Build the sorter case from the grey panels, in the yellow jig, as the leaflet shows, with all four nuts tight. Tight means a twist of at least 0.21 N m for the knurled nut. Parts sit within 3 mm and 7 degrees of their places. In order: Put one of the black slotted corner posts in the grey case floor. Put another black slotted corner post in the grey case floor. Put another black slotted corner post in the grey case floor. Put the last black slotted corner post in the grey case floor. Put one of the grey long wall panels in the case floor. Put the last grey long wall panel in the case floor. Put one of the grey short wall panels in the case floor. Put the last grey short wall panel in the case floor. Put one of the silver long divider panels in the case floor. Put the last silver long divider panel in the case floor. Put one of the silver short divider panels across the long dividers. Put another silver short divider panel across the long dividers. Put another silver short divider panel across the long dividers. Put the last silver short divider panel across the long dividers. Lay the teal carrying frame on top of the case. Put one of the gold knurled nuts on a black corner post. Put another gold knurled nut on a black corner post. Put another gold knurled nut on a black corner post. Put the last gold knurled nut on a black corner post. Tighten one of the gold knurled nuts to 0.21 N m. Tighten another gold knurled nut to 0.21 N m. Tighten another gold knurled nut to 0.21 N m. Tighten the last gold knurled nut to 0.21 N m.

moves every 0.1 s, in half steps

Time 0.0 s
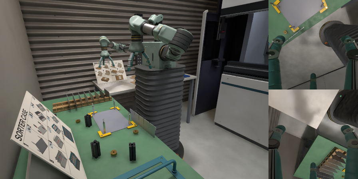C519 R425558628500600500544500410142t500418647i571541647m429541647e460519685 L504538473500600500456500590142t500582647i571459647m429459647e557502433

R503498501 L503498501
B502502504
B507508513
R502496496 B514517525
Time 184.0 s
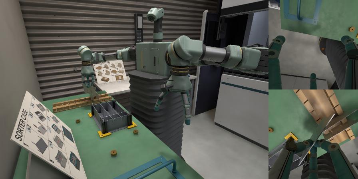C519 R417577505500600499559501580000t500491646i506504645m495504645e415534576 L542568383500600500406500533142t500582647i571459647m429459647e612520385

R573494418500452500500
R573494418500452500500e483508396
R573494418499450498500
R573494418499450498500
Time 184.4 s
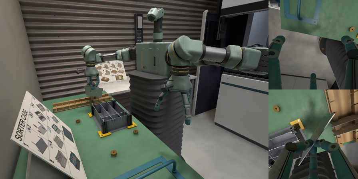C519 R428576491500600500535500594000t500491646i506504645m495504645e412535560 L542568383500600500406500533142t500582647i571459647m429459647e612520385

R571494419499450498500
R571494419500450500500
R569492420500452500500
R569494420500452500500
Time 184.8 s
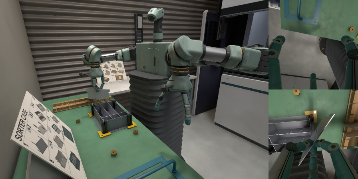C519 R440576478500600500508500600000t500491646i506504645m495504645e412534543 L542568383500600500406500533142t500582647i571459647m429459647e612520385

R569496420499450498500
R571496419497450499500
R569498420497450499500e527498399
R568500418497450499500e533498397
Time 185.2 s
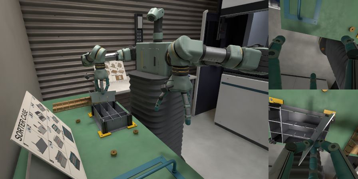C519 R451576464501600500479500598000t500491646i506504645m495504645e415532526 L543568383500600500406500533142t500582647i571459647m429459647e612520385

R566506419499452498500e538502399
R563512429500456500500
R554516441500464500500
R538522462498474501500
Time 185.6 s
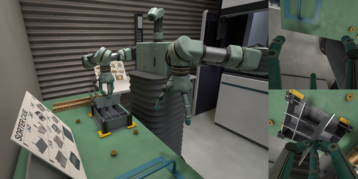C519 R461578452501600501457500590000t500491646i506504645m495504645e421532511 L543568383500600500406500533142t500582647i571459647m429459647e612520385

R522524478497484499500
R509520492
hold
hold
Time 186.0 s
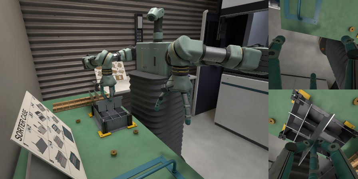C519 R463582450501600500452501588000t500491646i506504645m495504645e422534508 L542568383500600500406500533142t500582647i571459647m429459647e612520385

hold
hold
hold
hold
R499498505
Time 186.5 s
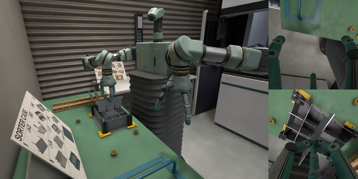C519 R463582450501600500452501588000t500491646i506504645m495504645e422534508 L543568383500600500406500533142t500582647i571459647m429459647e612520385

hold
hold
R500496504
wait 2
R502498503498498501500
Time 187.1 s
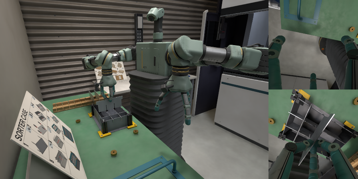C519 R463582450501600500452501588000t500491646i506504645m495504645e422535508 L543568383500600500406500533142t500582647i571459647m429459647e612520385

R504504502498498504500
R504508502
R504512502
R503512501498500501500
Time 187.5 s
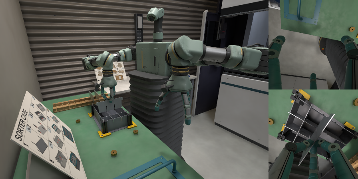C519 R463583450500600499452501588000t500491646i506504645m495504645e422535508 L543568383500600500406500533142t500582647i571459647m429459647e612520385

R501514502
R502512503
R500512504
R500512504
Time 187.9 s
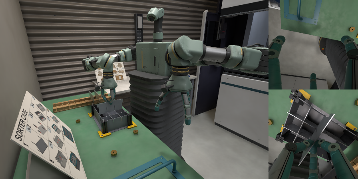C519 R463586450500600498452501588000t500491646i506504645m495504645e423537508 L543568383500600500406500533142t500582647i571459647m429459647e612520385

hold
hold
hold
hold
R501506502
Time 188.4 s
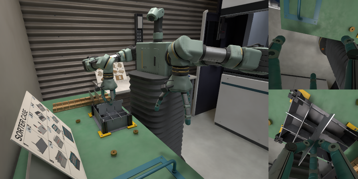C519 R463587450500600498452501588000t500491646i506504645m495504645e423538508 L543568383500600500406500533142t500582647i571459647m429459647e612520385

R501516502497500499500
R501528502
R501534502
R501532502
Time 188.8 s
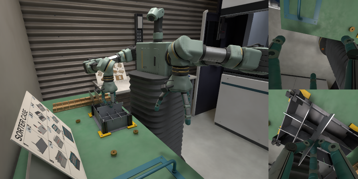C519 R463592450500600497452502588000t500491646i506504645m495504645e423541509 L543568383500600500406500533142t500582647i571459647m429459647e612520385

R499528503
R499524503
R499520503
R501518502
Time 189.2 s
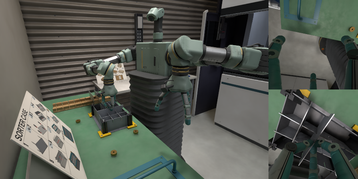C519 R463596450500600497452502588000t500491646i506504645m495504645e423544509 L543568383500600500406500533142t500582647i571459647m429459647e612520385

R501518502
R501518502
R501520502
R501518502e505522501
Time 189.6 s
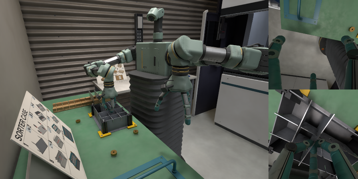C519 R463600450500600497452502588000t500491646i506504645m495504645e424546510 L543568383500600500406500533142t500582647i571459647m429459647e612520385

R501514502
R501508502
hold
R502502503
hold
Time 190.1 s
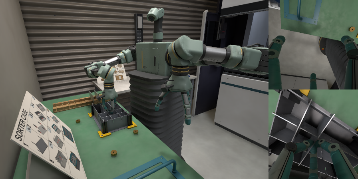C519 R463601450500600497452502588000t500491646i506504645m495504645e424548510 L543568383500600500406500533142t500582647i571459647m429459647e612520385

hold
hold
R502504503
R504504502
R504506502
R504508502
hold
hold
R501496502
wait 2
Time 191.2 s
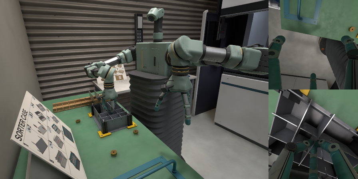C519 R463601450500600498452502588000t500492646i506504645m495504645e424548510 L543568383500600500406500533142t500582647i571459647m429459647e612520385

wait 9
Rt500512493i485491490m515490489
Rt500505498i494496497m506496497
Rt500499500i501500500m499500500
Rt500498500i502501500m498501500
Rt500497499i503501499m497501499
